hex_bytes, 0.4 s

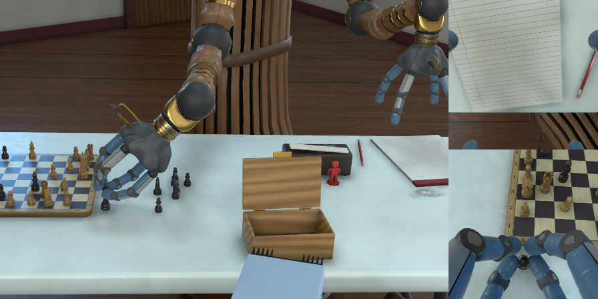R -236 748 1483, -70 71 -9, 41 50 76, 17, tips 0 -17 176, 16 0 176, 2 19 177, -19 -2 177. L 542 683 1882, 0 100 0, -65 0 -76, 195, tips 0 110 179, 110 0 179, 0 -110 179, -110 0 179. Camera 811, 2 40 92, 100 -4 0

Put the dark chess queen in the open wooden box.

87A78C757800800800FFF8008008007F48007FC800800800800800800800800800800800800000800800800800800800800800800800800800
